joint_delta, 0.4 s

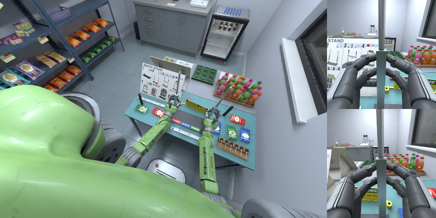R joints -11 -11 5 84 37 19 45, 601 -146 233, 100 0 0, 0 -100 0, 13, tips 18 -14 145, 18 15 146, -18 14 146, -18 -14 146. L joints -11 -31 51 49 21 28 56, 601 142 233, 100 0 0, 0 -100 0, 13, tips 18 14 146, 18 -15 146, -18 -15 145, -18 14 145. Torso joints 834. Base. Camera 95 27 916, 47 21 -86, 40 -92 0

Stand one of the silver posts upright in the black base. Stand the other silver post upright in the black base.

R501509489491471509527487t500532480i500454466m500455467r500545467 L500513485493488509507487t500468480i500547465m500545467r500457470 B500500500
